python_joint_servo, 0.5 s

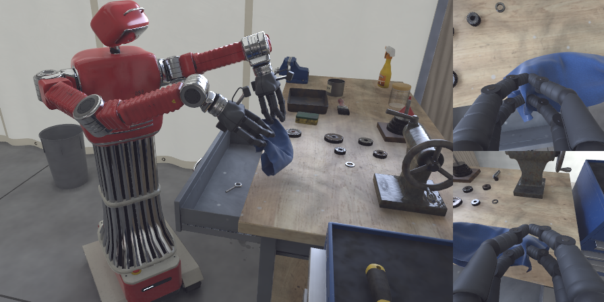R joints 93 -8 -57 48 70 -55 82, 730 218 330, 46 69 -55, 84 -55 1, 0, tips 18 -4 148, 18 6 149, -18 4 146, -18 -13 147. L joints 125 49 -102 91 -92 94 -16, 612 351 322, 29 20 -94, 57 -82 0, 0, tips 18 5 147, 18 -5 148, -18 -10 147, -18 5 148. Torso joints 330. Camera 1447 -352 744, -76 47 -45, 52 85 1
right.servo_j([1.624, -0.142, -1.003, 0.845, 1.218, -0.959, 1.436])
right.gripper.move(0.000)
right.move_thumb(0.018, -0.004, 0.148)
right.move_index(0.018, 0.006, 0.149)
right.move_middle(-0.018, 0.004, 0.146)
right.move_ring(-0.018, -0.013, 0.147)
left.servo_j([2.188, 0.862, -1.778, 1.582, -1.604, 1.636, -0.288])
left.gripper.move(0.000)
left.move_thumb(0.018, 0.005, 0.147)
left.move_index(0.018, -0.005, 0.148)
left.move_middle(-0.018, -0.010, 0.147)
left.move_ring(-0.018, 0.005, 0.148)
torso.move(0.330)

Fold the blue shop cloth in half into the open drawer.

right.servo_j([1.703, -0.145, -1.068, 0.963, 1.230, -1.342, 1.620])
right.move_thumb(0.018, 0.014, 0.138)
right.move_index(0.018, -0.022, 0.133)
right.move_middle(-0.018, -0.018, 0.134)
right.move_ring(-0.018, 0.011, 0.136)
left.servo_j([2.217, 0.988, -1.749, 1.911, -1.582, 1.695, -0.085])
left.move_thumb(0.018, -0.013, 0.137)
left.move_index(0.018, 0.023, 0.132)
left.move_middle(-0.018, 0.017, 0.133)
left.move_ring(-0.018, -0.023, 0.132)
